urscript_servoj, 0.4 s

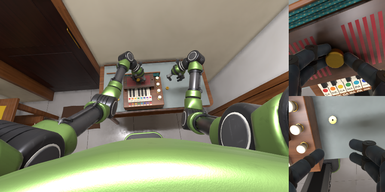R joints 13 10 88 40 -105 85, 521 -255 233, 1 0 -100, 0 -100 0, 37, tips 0 -28 145, 12 27 146, -12 27 147. L joints -17 26 57 40 -90 79, 562 3 178, 0 0 -100, -42 -91 1, 18, tips 0 17 144, 12 -17 146, -12 -18 146. Torso joints 844. Base. Camera 91 -6 1044, 36 -3 -93, -8 -100 0
servoj([0.2348, 0.1811, 1.5379, 0.7068, -1.8308, 1.4788]) # right
rq_move(179) # right
set_thumb([0.000, -0.028, 0.145]) # right
set_index([0.012, 0.027, 0.146]) # right
set_middle([-0.012, 0.027, 0.147]) # right
servoj([-0.2893, 0.4508, 0.9877, 0.6940, -1.5639, 1.3714]) # left
rq_move(219) # left
set_thumb([0.000, 0.017, 0.144]) # left
set_index([0.012, -0.017, 0.146]) # left
set_middle([-0.012, -0.018, 0.146]) # left
set_torso([0.844])
set_base([0.000, 0.000, 0.0000])

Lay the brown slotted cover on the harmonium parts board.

set_index([0.012, 0.028, 0.146]) # right
set_middle([-0.012, 0.027, 0.146]) # right
servoj([-0.2891, 0.4388, 1.0668, 0.6942, -1.6169, 1.4154]) # left
rq_move(249) # left
set_thumb([0.000, 0.006, 0.140]) # left
set_index([0.012, -0.008, 0.143]) # left
set_middle([-0.012, -0.007, 0.142]) # left
set_base([0.000, 0.000, 0.0004])
